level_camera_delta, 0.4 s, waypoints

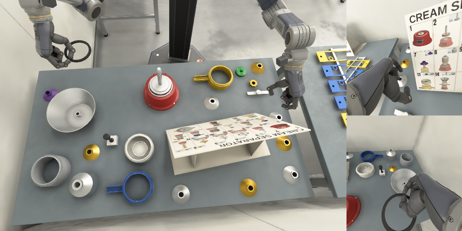R -342 549 387, 42 91 -5, -49 18 -86, 0, tips 17 35 106, 20 53 107, 6 45 62, -10 43 55, -22 42 51. L 416 651 290, -24 95 -17, -59 0 81, 30, tips 16 -16 108, 16 -78 109, 6 -44 74, -10 -40 66, -21 -39 60. Base. Camera 791, 2 94 33, 100 -2 0

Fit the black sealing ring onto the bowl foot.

R636451475506496496501t501505497i501495498m500499501r500500500l500500500 L567576473487454511502t500502500i499499499m500500500r500501499l501500501
